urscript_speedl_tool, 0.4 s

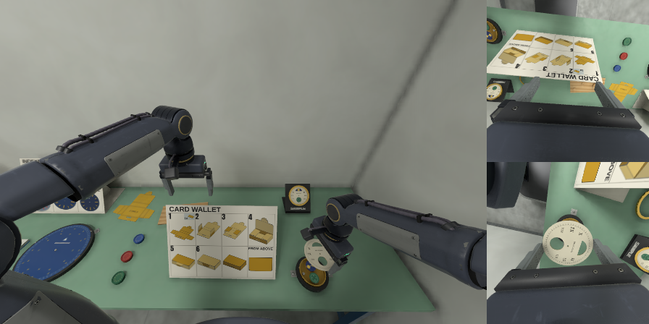R 249 560 258, 0 100 0, -31 0 95, 99. L -162 377 357, 0 100 0, -100 0 0, 110. Base. Camera 1621, 0 60 80, 100 0 0

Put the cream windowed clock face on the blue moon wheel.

speedl(in_tool([0.001, 0.002, 0.000, 0.00, 0.00, 0.00]), a=5) # right
rq_move(50) # right
speedl(in_tool([0.000, 0.002, 0.000, 0.00, 0.00, 0.00]), a=5) # left
rq_move(0) # left
set_base([0.000, -0.070, 0.001])
